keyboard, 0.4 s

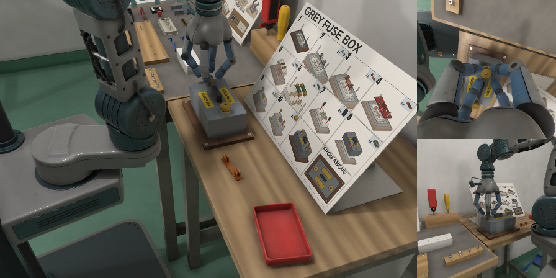R 0 520 864, 0 100 0, 98 0 -19, 30, tips 0 -24 157, 24 0 157, 0 25 157, -24 0 157. Base. Camera 633, 0 65 76, 100 0 0

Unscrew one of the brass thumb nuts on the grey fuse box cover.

> e51 x1
